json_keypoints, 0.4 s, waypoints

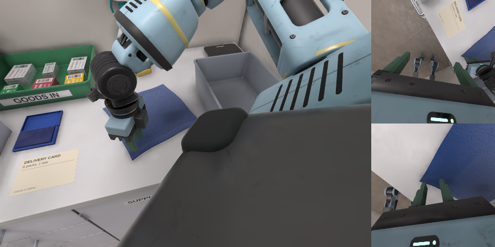R 448 -253 41, 0 1 -100, 34 -94 -1, 32. L 499 -2 272, 0 0 -100, 0 -100 0, 110. Camera 183 -67 450, 33 -57 -75, -86 -50 0
{"right": {"points": [448.7, -253.6, 161.4, 439.8, -228.7, 41.5, 457.1, -277.3, 41.2]}, "left": {"points": [498.7, -2.2, 392.3, 498.9, -67.3, 272.3, 498.7, 62.7, 272.2]}}

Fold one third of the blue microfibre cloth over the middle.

{"right": {"points": [451.8, -250.6, 151.4, 443.5, -225.4, 31.5, 460.9, -273.9, 31.2]}, "left": {"points": [498.8, -2.5, 392.2, 498.9, -67.6, 272.2, 498.7, 62.4, 272.2]}}
